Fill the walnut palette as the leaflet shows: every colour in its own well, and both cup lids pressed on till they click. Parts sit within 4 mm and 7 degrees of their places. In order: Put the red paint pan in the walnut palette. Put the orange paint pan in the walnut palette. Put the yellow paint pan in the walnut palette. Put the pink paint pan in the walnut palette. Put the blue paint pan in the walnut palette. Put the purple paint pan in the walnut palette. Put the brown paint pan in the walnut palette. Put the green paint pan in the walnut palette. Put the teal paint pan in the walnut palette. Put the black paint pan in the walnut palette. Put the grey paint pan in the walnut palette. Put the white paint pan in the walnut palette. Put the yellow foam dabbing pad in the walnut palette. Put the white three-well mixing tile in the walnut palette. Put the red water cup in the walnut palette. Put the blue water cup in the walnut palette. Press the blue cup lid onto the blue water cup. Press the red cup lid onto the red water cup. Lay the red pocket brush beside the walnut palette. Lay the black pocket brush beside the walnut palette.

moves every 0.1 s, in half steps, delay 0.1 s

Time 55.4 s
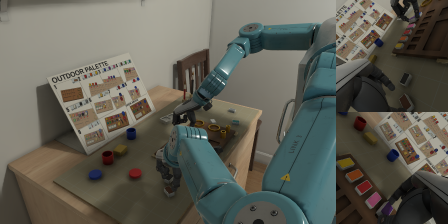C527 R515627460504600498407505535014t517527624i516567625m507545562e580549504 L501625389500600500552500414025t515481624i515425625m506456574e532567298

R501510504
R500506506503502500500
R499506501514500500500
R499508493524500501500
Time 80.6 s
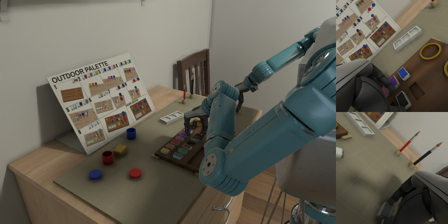C527 R574632521500600500418500557015t515524625i515566626m506543574e657553528 L523626453500600500584500446022t515478624i515429625m506455563e534601371

R483470477t502520494i503483494m500500497 L409482477500494500500m500501507
R472468463i503482494m500500497e470500507 L407488477500492500500m500500506
R459470445497498500500m500500497 L407492477500492500500
R449472432494498500500m500500497 L404494477500492500500
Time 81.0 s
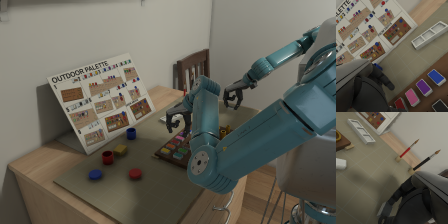C527 R571627516500600500418500557014t515526624i516565625m507543571e655553529 L506622449500600500586500449027t515482624i515424625m506457572e526596366

R443478424494498500500t502518495m500500497 L405498476500494500500m500500501
R443484421497498500500 L405498476500494503500
R443488421497498500500m500500497e407524494 L407500477500492503500
R442488419494498500500 L405502479501492501500
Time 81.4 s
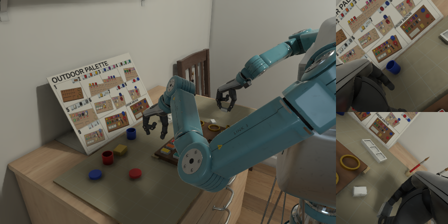C527 R559622501500600497417502556014t516526624i515565625m507543567e639558530 L486621444500600500589500454027t515482624i515424625m506457574e521592363

R441490421t502519495m500500497 L407506477500494500500
R442494419496498501500 L408508476500496500500
R445496419496498501500e409520466 L421514480
R445496419494498500500m500501499 L436516484501498501500
